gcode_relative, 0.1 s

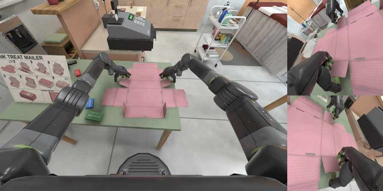R 634 -173 36, -2 -6 -100, 52 85 -6, 29, tips 14 16 107, 16 77 108, 6 44 74, -10 40 66, -21 39 59. L 641 151 35, -2 5 -100, -48 88 6, 30, tips 14 -15 107, 16 -77 107, 6 -44 74, -10 -40 66, -21 -39 60. Base. Head 0 52. Camera 78 0 601, 60 0 -80, 0 -100 0

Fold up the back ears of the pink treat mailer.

T1 G91 G1 X-0.4 Y7.9 Z6.4 A-1.7 B0.4 C-0.4 S23.9
T1 M100 (thumb) 0.8 1.3 -0.9
T2 G91 G1 X-0.3 Y-8.0 Z5.7 A1.8 B0.9 C-0.1 S13.4
